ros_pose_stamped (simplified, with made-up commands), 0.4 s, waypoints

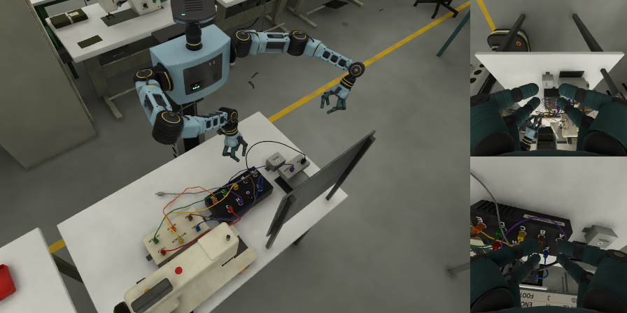R 402 -15 180, 37 3 -93, -23 97 -6, 20, tips 19 -19 109, 19 18 108, -19 21 131, -19 -21 131. L 479 487 254, 0 -50 -87, 100 -1 1, 24, tips 19 20 109, 19 -20 109, -19 -21 131, -19 21 131. Base. Camera 954 -541 1306, -41 38 -83, 61 79 6
right_pose: {position: {x: 0.4016, y: -0.0153, z: 0.1798}, orientation: {x: -0.118, y: 0.975, z: -0.006, w: 0.187}}
right_gripper: {position: 0.0202}
right_thumb: {thumb_x: 0.0186, thumb_y: -0.0188, thumb_z: 0.1088}
right_index: {index_x: 0.0186, index_y: 0.0176, index_z: 0.1077}
right_middle: {middle_x: -0.0186, middle_y: 0.0207, middle_z: 0.1307}
right_ring: {ring_x: -0.0186, ring_y: -0.0211, ring_z: 0.1312}
left_pose: {position: {x: 0.4795, y: 0.4875, z: 0.2537}, orientation: {x: 0.687, y: 0.679, z: -0.182, w: 0.185}}
left_gripper: {position: 0.0238}
left_thumb: {thumb_x: 0.0186, thumb_y: 0.0200, thumb_z: 0.1092}
left_index: {index_x: 0.0186, index_y: -0.0201, index_z: 0.1093}
left_middle: {middle_x: -0.0186, middle_y: -0.0213, middle_z: 0.1309}
left_ring: {ring_x: -0.0186, ring_y: 0.0215, ring_z: 0.1306}
base: {forward: 0.0000, left: 0.0000, turn_left: 0.000}

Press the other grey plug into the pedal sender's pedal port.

right_pose: {position: {x: 0.3434, y: -0.1323, z: 0.1868}, orientation: {x: -0.232, y: 0.968, z: -0.093, w: -0.034}}
right_gripper: {position: 0.0207}
right_index: {index_x: 0.0186, index_y: 0.0175, index_z: 0.1085}
right_middle: {middle_x: -0.0186, middle_y: 0.0211, middle_z: 0.1311}
left_pose: {position: {x: 0.4797, y: 0.4877, z: 0.2536}, orientation: {x: 0.687, y: 0.679, z: -0.181, w: 0.184}}
left_gripper: {position: 0.0234}
left_index: {index_x: 0.0186, index_y: -0.0197, index_z: 0.1093}
left_middle: {middle_x: -0.0186, middle_y: -0.0213, middle_z: 0.1302}
left_ring: {ring_x: -0.0186, ring_y: 0.0217, ring_z: 0.1303}
base: {forward: -0.0001, left: 0.0000, turn_left: 0.000}
